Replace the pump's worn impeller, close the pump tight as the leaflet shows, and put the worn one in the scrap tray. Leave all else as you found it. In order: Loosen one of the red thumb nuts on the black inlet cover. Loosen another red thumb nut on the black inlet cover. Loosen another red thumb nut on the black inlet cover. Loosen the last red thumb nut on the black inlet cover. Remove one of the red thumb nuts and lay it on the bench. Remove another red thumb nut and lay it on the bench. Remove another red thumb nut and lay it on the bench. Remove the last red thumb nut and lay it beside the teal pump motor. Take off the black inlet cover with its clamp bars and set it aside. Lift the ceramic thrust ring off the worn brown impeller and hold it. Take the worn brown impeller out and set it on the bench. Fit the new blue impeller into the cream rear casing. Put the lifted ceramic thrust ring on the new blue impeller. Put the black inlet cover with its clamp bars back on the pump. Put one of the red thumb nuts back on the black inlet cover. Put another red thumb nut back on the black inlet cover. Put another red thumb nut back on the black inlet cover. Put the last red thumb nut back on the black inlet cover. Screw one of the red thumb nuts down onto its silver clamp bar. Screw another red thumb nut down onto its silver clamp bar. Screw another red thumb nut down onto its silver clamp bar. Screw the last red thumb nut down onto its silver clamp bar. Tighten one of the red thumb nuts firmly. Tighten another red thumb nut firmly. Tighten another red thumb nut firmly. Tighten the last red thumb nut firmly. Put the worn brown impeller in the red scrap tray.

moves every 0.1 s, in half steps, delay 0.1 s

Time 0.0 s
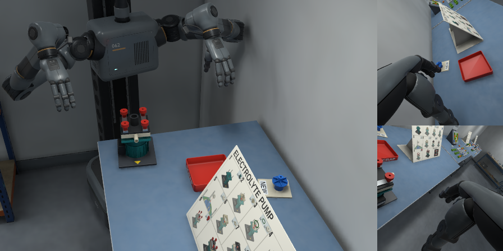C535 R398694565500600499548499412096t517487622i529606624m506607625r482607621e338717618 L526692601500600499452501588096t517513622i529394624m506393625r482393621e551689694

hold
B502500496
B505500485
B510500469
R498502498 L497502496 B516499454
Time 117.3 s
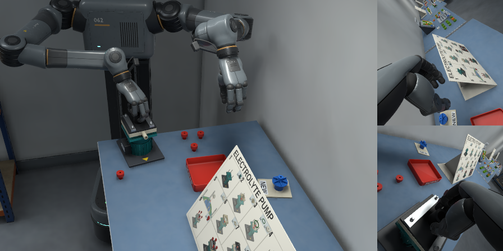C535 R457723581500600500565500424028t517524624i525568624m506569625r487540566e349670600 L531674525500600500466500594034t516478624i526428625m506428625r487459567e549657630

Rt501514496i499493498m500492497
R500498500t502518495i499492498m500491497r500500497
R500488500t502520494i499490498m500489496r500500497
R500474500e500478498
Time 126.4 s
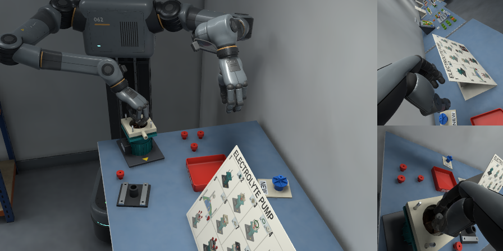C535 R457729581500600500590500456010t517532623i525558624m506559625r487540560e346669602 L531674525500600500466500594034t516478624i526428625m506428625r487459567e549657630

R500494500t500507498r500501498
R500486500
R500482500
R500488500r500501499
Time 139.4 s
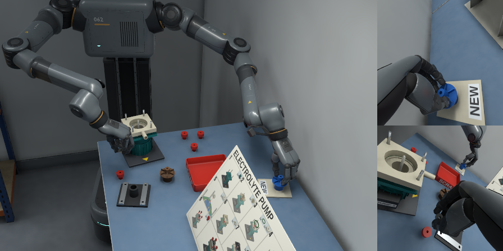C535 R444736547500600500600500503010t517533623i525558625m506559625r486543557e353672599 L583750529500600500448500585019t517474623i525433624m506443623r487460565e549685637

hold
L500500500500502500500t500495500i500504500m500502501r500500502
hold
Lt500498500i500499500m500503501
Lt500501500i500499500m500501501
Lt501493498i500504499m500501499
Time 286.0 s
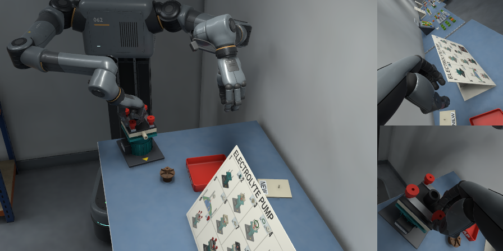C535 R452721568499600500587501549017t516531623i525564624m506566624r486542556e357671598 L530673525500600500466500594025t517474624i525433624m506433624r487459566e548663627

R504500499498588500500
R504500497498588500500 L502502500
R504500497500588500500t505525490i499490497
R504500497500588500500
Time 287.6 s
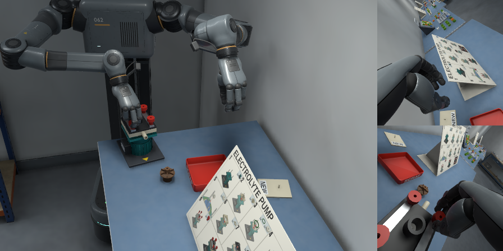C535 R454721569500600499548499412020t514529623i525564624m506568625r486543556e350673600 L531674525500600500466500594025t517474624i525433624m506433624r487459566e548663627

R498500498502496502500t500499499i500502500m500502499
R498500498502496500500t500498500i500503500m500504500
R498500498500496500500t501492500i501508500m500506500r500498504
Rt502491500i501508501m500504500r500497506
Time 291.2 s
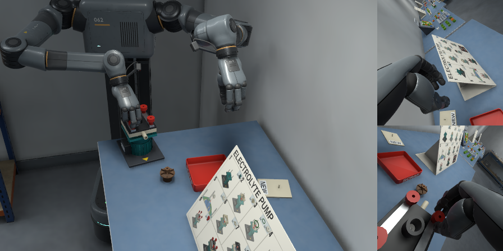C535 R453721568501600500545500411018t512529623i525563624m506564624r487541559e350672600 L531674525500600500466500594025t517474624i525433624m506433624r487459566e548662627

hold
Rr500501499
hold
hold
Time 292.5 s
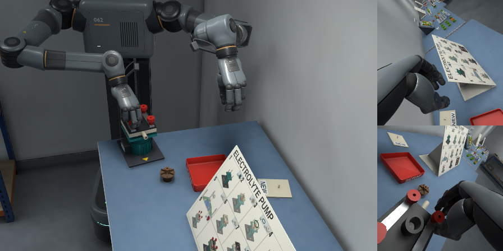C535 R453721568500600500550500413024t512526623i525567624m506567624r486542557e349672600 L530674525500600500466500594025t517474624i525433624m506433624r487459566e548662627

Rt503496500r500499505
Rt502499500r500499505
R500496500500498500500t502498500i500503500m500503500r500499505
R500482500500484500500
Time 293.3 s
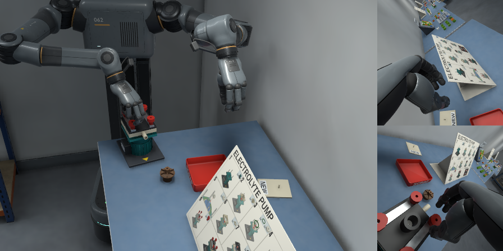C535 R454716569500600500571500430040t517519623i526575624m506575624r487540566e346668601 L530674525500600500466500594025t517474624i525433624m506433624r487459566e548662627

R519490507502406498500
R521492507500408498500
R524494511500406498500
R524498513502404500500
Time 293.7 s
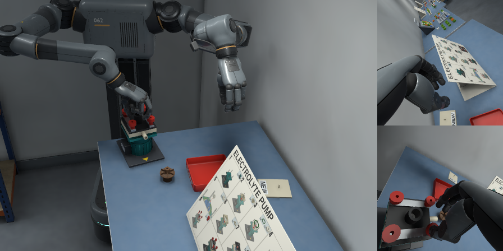C535 R458714570499600499600501503040t517518623i526575624m506575624r487540567e353662598 L530674525500600500466500594025t517474624i525433624m506433624r487459566e548663627

R526500512502398500500
R526500512502392500500
R528502512502390500500e628506489
R526506514502390500500e634488501
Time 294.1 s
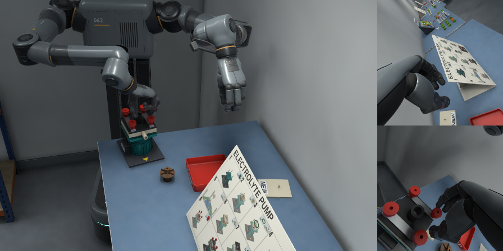C535 R463714572500600499576500565040t517518623i526575624m506575624r487540567e369667595 L530674524500600500466500594025t517474624i525433624m506433624r487459566e548663627

R522510513500390500500e639482512
R518514510500404500500e619480523
R509510507500446502500
hold
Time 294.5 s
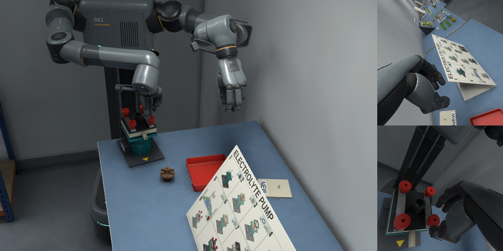C535 R469716575501600501503499600040t517518623i526575624m506575624r487540567e399663597 L531674525500600500466500594025t517474624i525433624m506433624r487459566e548662628

R496500501498498502500
hold
R498500500
Rt500501500m500499500
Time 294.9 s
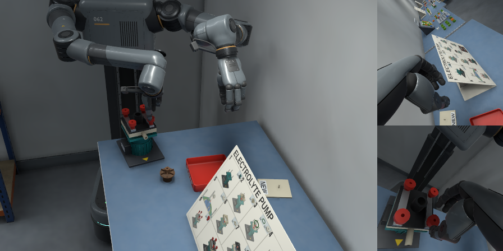C535 R468716575500600500500500600040t517518623i526575624m506575624r487540567e399663597 L530674524500600500466500594025t517474624i525433624m506433624r487459566e548662628

R500510498t500504500i500496500m500496500
R499520494
R499524494t500504500m500496500
R500520498t500503500i500497500m500496500
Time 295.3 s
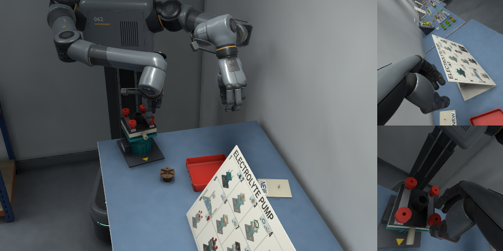C535 R468718575500600500500500600035t517521623i526573624m506572624r487540567e400664598 L531674525500600500466500594025t517474624i525433624m506433624r487459566e548662627

R500512500t500503500i500497500m500496500
R500506500500498500500i500497500m500496500
Rt500503500i500497500m500498500
Rt500503500i500497500m500501500
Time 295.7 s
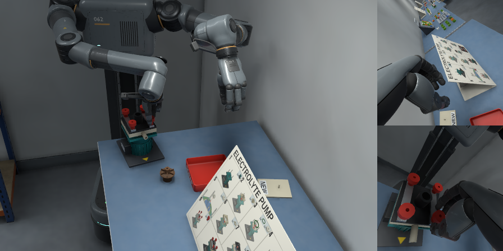C535 R468721574500600500500500600028t517524623i526569624m506568624r487540567e401666598 L530674525500600500466500594025t517474624i525433624m506433624r487459566e548662627

Ri500497500
Rt500503500i500497500
Rt500503500i500501500
Rt500503500
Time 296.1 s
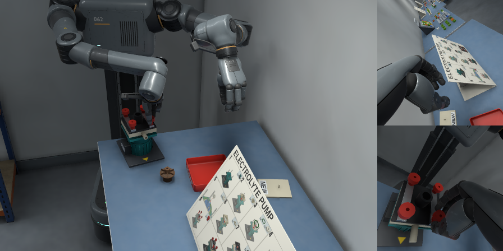C535 R468721574500600500500500600023t517528623i525567624m506569624r487540567e401666598 L530674525500600500466500594025t517474624i525433624m506433624r487459566e548662627

Rt500503500i500502500
hold
Rt500499500
Rt500509497i500496499m500495498r500500499
R500498502t502518494i499491498m500490497r500500497
Rt502524492i499488497m500488496
Rt502522492r500500497
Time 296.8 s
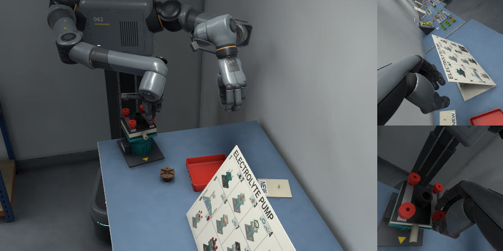C535 R468721574500600500500500600019t517532623i525566624m506568624r487540566e401666598 L530674524500600500466500594025t517474624i525433624m506433624r487459566e548662627

R500498502500512500500t502522492m500488496r500500497
R500498502500532500500i499490497r500500497
R501498504498556500500r500500497e435502483
R501500504498576500500r500500497
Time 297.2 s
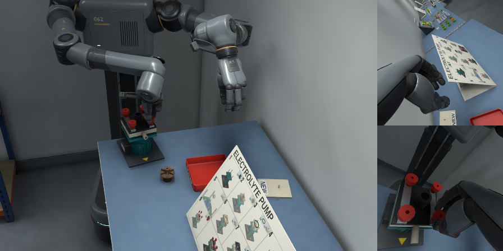C535 R468721574500600500511500599018t517532623i525565624m506567624r487540562e397667597 L530674524500600500466500594025t517474624i525433624m506433624r487459566e548662627

R503500504500586500500e405496486
R502500502500590500500r500501498
R502498502500590500500
R504500501500590498500e414474505
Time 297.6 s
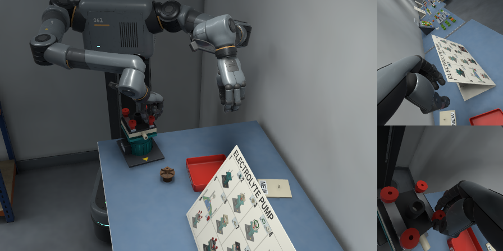C535 R468721575499600499567501575017t517532623i525565624m506567624r487541559e377666594 L530674525500600500466500594025t517474624i525433624m506433624r487459566e548663627

R504500499500588498500r500501499
R504500499500586500500
R504500497500582500500
R504502497500576500500e475464508
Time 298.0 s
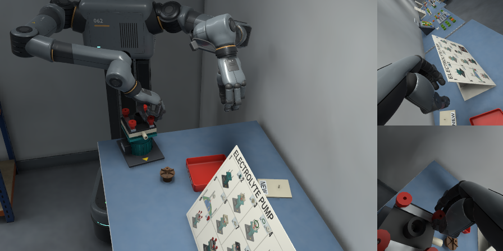C535 R468721575499600499598501518017t517532623i525565624m506567624r487542557e362658596 L530673525500600500466500594025t517474624i525433624m506433624r487459566e548663627

R504502497500574500500e484492504
R504502497500578500500
R503500495500584500500
R503500495498588500500
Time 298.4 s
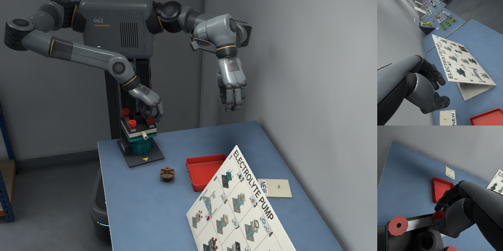C535 R469721576499600500592501461017t517532623i525564624m506567624r487542557e359654597 L530674525500600500466500594025t517474624i525433624m506433624r487459566e548663627

R503500495498590500500
R501500496498592500500
R501500494498592502500
R499500494500590502500
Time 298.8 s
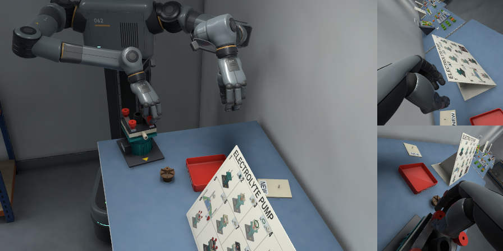C535 R469721576500600500548500413017t517532623i525564624m506567624r487542557e366660595 L531673525500600500466500594025t517474624i525433624m506433624r487459566e548663627

R497500496500588502500e579514499
R497500496498560502500 Le502494502
R498500498498524502500e526498500
R496500499
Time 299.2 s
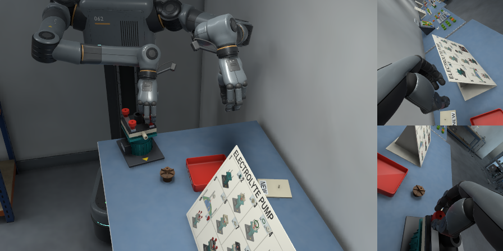C535 R470721576500600500492500400017t517532623i525564624m506567624r487542557e380664594 L531673525500600500466500594025t517474624i525433624m506433624r487459566e548662628

hold
hold
R495500497500498500500t502521492i500493498m500490496r500501499
R497500496500494500500t501510497i500497499m500496498
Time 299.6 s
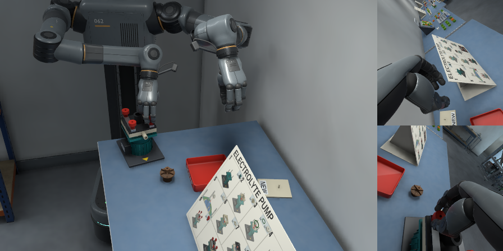C535 R470721576500600500489500401017t517532623i525564624m506567624r487542557e381663594 L531673525500600500466500594025t517474624i525433624m506433624r487459566e548663627

R497500496500492500500t500499500i500501500m500501500r500499500
R497500496502488500500r500499501
R497500496502470500500t500499500i500502500m500502500
R498502498500446500500t499499500i500502500m500503500
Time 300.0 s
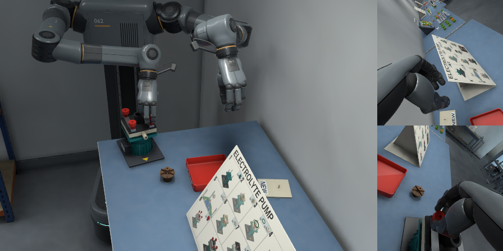C535 R470721575500600500495500400021t518529623i525565624m506567624r487542557e380663594 L530673525500600500466500594025t517474624i525433624m506433624r487459566e548663627

R496502501500420500500t499498499i500504500m500504500e430486502
R494502501502398500500t498494499i500504500r500499504
R496500499502390500500t498494500i500503501r500499505e423484511
R496500501502390498500i500502501r500499505
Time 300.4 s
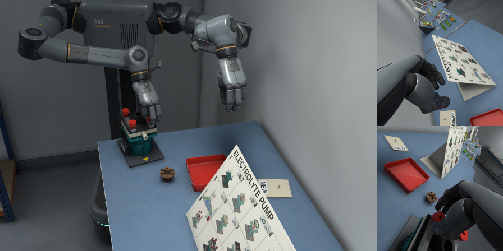C535 R469721575499600500557501418030t517524623i526569624m506571624r487541559e363660595 L530673525500600500466500594025t517474624i525433624m506433624r487459566e548663627

R498500502502402498500t500499501r500499505e471454510
R500500502502416498500i500501500r500499504
R500498498502424498500t500501500r500500503
R499496496501426496500
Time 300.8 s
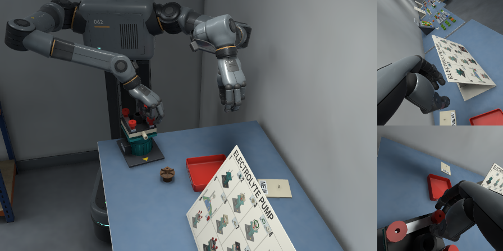C535 R469722575498600500594502466033t517522624i526571625m506572624r487540565e360653597 L530674525500600500466500594025t517474624i525433624m506433624r487459566e547664627

R500496498501428496500r500500501e511546492
R500498502502432498500e517580491 Le500496500
R500500502502454498500
hold
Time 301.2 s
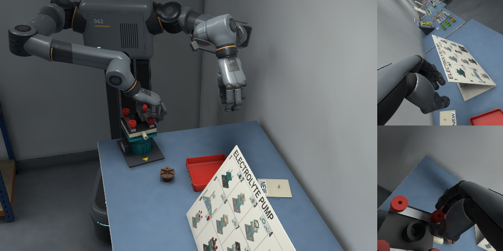C535 R469721575499600500598501519033t517522624i526571624m506572624r487540566e362661596 L530673524500600500466500594025t517474624i525433624m506433624r487459566e548663627

hold
R500498502
hold
hold
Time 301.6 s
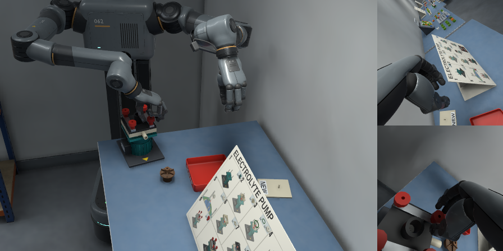C535 R469721575500600500596500527033t517522624i526571624m506572624r487540567e363663595 L531674525500600500466500594025t517474624i525433624m506433624r487459566e548663627

R498500500500502500500t500505500i500496500m500496500
R498498500500506500500
R498498502500508500500t500505500i500496500m500496500
R498500502500506500500t500504500i500496500m500496500
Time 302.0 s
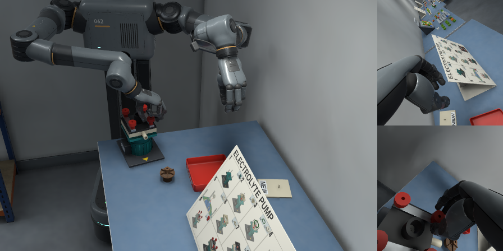C535 R469721575500600500597500524027t517525624i525569624m506569624r487540567e362663595 L531674524500600500466500594025t517474624i525433624m506433624r487459566e548663627

R500500500500506500500t500504500i500496500m500496500
R500500500500510500500t500499500i500501500m500496500
R500500500500524500500t500505499i500498500m500499500
R500502500498542502500t501515495i500494498m500495498r500500498
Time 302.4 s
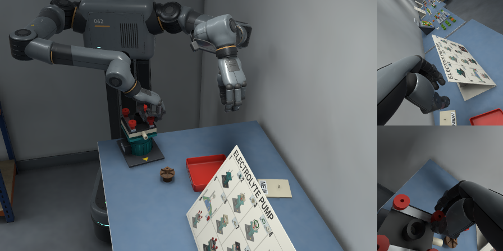C535 R469721575500600500598500519022t517527624i525566625m506566624r487540567e361662596 L530674525500600500466500594025t517474624i525433624m506433624r487459566e548663627

R498502500498560502500t502524492i499489497m500492496r500500497e481486505
R500500502500572500500t503520493e479520505 Le500498498
R502498502500582498500t503521493i499489497m500490496r500500497
R502498500500586500500t504523492i499488497m500489496r500500497
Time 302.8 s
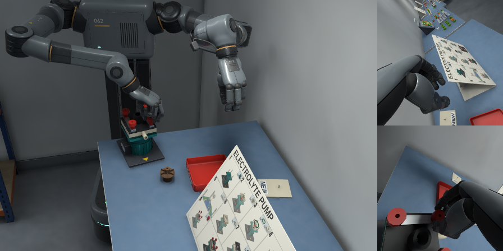C535 R468721575499600500597501477019t516530623i525565624m506566624r487540564e358661597 L530673525500600500466500594025t517474624i525433624m506433624r487459566e548663627

R504498499498586500500
R504498499498586500500r500500497
R502498500498560500500i499489496
hold
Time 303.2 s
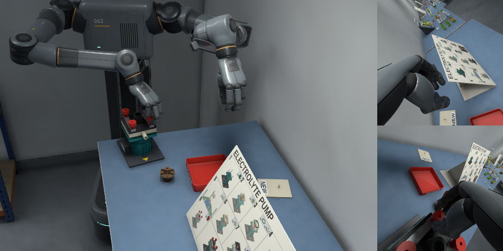C535 R469721575500600500564500423019t515530623i525564625m506565624r487540561e362667596 L530673525500600500466500594025t517474624i525433624m506433624r487459566e548663627

R500498498500504500500t506524491m500489495r500501498
hold
Rt506521493i499492497m500490496
R500498498500498500500t502509498i500496499m500496499
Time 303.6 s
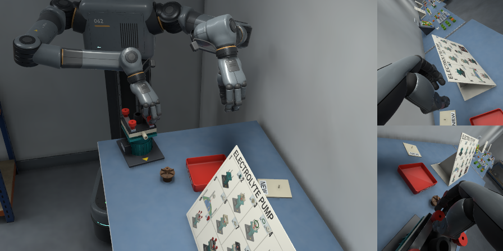C535 R469721575500600500556500417018t515530623i525564624m506565624r487541558e363668596 L530673525500600500466500594025t517474624i525433624m506433624r487459566e548663627

R500498498500496500500t499500500i500499500m500501500r500499501
R500498498500496500500t499499500i500501500
R500500500500496500500t499499500i500502500m500502500
R500500500500494500500t500499500i500502500m500503500
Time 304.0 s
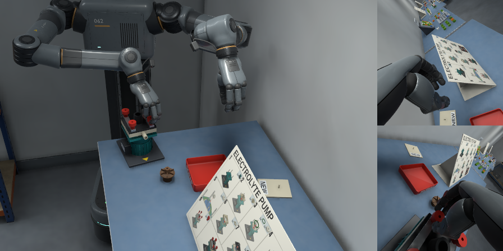C535 R469721575500600500558500418022t514527623i525565624m506566624r487540559e363668596 L530674525500600500466500594025t517474624i525433624m506433624r487459566e548663627

R500500500500494500500t500496499i500504500m500505500r500500501
Rt501493499i501506500m500505500r500500504
Rt502494500r500500505
Rr500500505
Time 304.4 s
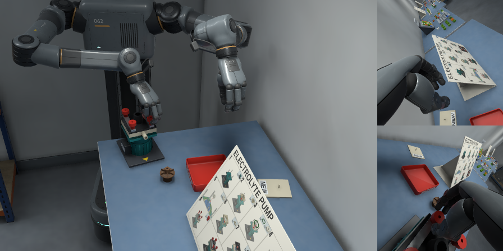C535 R469721575500600500560500420030t515523623i526569624m506571624r487540560e362668596 L530674525500600500466500594025t517474624i525433624m506433624r487459566e548663627

Rt501500500r500500504
R498500500500498500500t501502500i500499500m500499500r500500503
R498500500500486500500t501506500m500498500
R500500502500468500500t501501500i500500501m500499500
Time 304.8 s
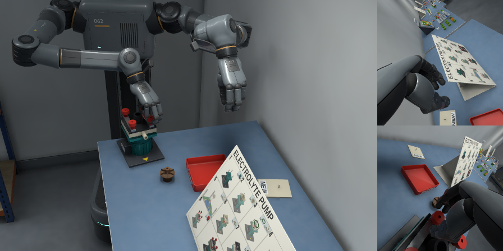C535 R469721575500600500561500421035t516520623i526572624m506572624r487540566e362668596 L530674525500600500466500594025t517474624i525433624m506433624r487459566e548663627

R500500502500448500500t501506500i500498500m500497500
R498500500502434500500t500499500i500500501m500501500
R498500498502428500500i500500499m500501500e486470502
R500498498500428498500i500501500
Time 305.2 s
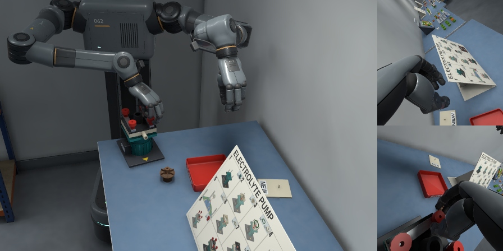C535 R469721575499600500585501447029t517525623i526571625m506570624r487540567e358665597 L530674525500600500466500594025t517474624i525433624m506433624r487459566e548663627

R500498498500450498500
R500498500
hold
hold
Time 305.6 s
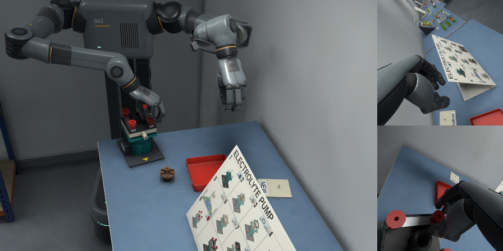C535 R469721575500600500598500481033t517523623i526572625m506572624r487540567e358661597 L531674524500600500466500594025t517474624i525433624m506433624r487459566e548663627

R500498500500502500500t500501500i500498500m500499500
R500500500500506500500t500504500i500495500m500495500
R500500500500508500500
R498500500500506500500t500504500i500495500m500495500
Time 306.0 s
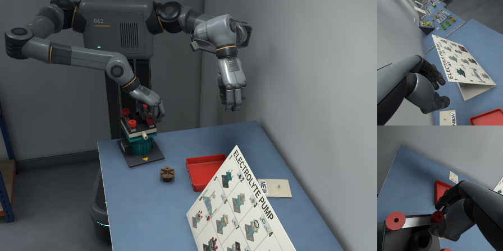C535 R469721575500600500597500478028t517525623i526569625m506569624r487540567e358661597 L530674525500600500466500594025t517474624i525433624m506433624r487459566e548663627

R498500502500506500500t500503500i500495500m500495500
R500500502500510500500t500503500i500495500m500495500
R500500500500522500500t500503500i500499500m500501500
R498500500500536500500t500504499i500497499m500498499
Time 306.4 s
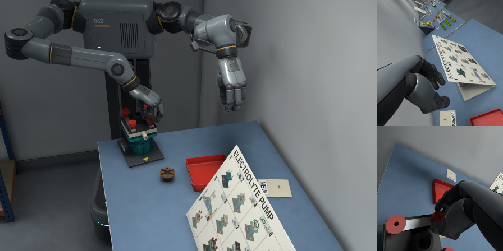C535 R469721575500600500595500468022t517527623i525565625m506565625r487540567e357662597 L531674525500600500466500594025t517474624i525433624m506433624r487459566e548663627

R498500500500552502500t502514496i499493497m500493497r500500498
R500500500500566502500t502517495i499490497m500490496r500500497e519514495
R500500498498572500500
R500500498498568500500t503515496r500500497
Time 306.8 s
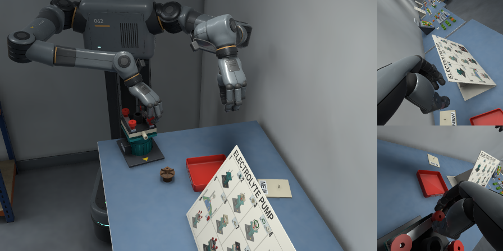C535 R469721576500600500575501434019t515529623i525564624m506565624r487540564e359665596 L531674525500600500466500594025t517474624i525433624m506433624r487459566e548663627

R498498498500544500500t504516495i499490497r500500497
Rt506519494i499489497m500490496
R498500498t507522493i499488496m500489496r500500497
Rt507523492i499487496m500488495
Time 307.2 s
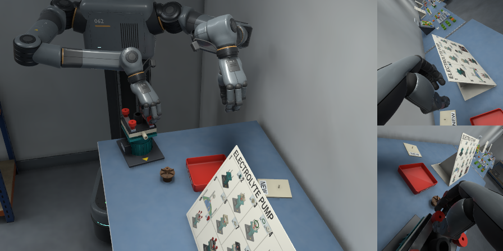C535 R469721576500600500556500417019t514529623i525564625m506565624r487540561e363667595 L531674525500600500466500594025t517474624i525433624m506433624r487459566e548663627

Rt505517495i499490497m500491497
R498500498500498500500t502506499i500497499m500497499r500500501
R498500498500496500500t500499500i500501500m500501500
R498500498500496500500t500499500i500502500m500502500
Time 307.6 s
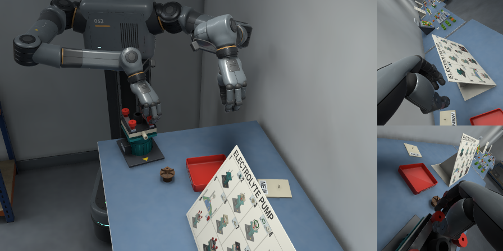C535 R469721575500600500557500418020t514528623i525564625m506565624r487540560e363667595 L531674525500600500466500594025t517474624i525433624m506433624r487459566e548663627

R498500500500494500500t500498500i500502500m500502500r500500501
R500500500500494500500t500498500i500502500m500503500
R500500500500494500500t500494500i501506500m500506500r500500501
Rt501494500i501506500m500506500r500500503
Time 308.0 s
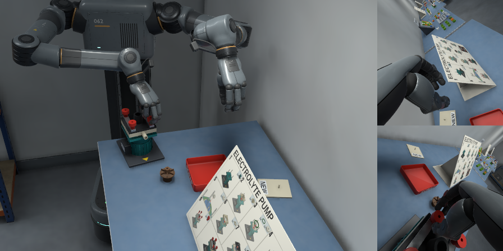C535 R469721575500600500560500420025t514526623i525567625m506568624r487540561e363667596 L530674524500600500466500594025t517474624i525433624m506433624r487459566e548663627

Rt502496500r500500504
Rr500500504
hold
R500496502500498500500t501497500i500502500m500502500
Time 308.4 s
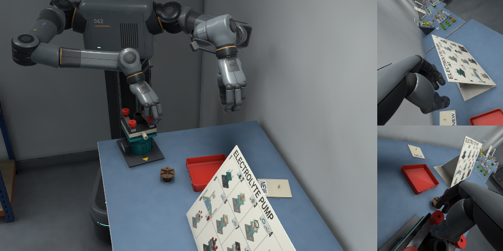C535 R469721575500600500561500421035t516521623i526573625m506573624r487540565e362667596 L530674524500600500466500594025t517474624i525433624m506433624r487459566e548663627

R498480502500488500500m500503500r500500501
R494466503500474500500i500502500e480470503
R483468509502442500500
R471478512502414500500
